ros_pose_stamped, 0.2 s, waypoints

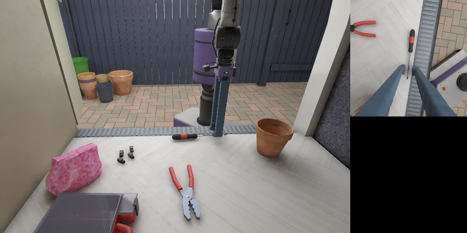R 362 -510 548, 0 0 -100, -73 68 0, 33. Camera 759 -1225 1043, -60 64 -47, 73 68 0
pose: {position: {x: 0.3624, y: -0.5100, z: 0.5482}, orientation: {x: 0.399, y: -0.917, z: -0.001, w: 0.002}}
gripper: {position: 0.0328}

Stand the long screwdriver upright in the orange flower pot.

pose: {position: {x: 0.3621, y: -0.5110, z: 0.5309}, orientation: {x: 0.399, y: -0.917, z: 0.002, w: 0.002}}
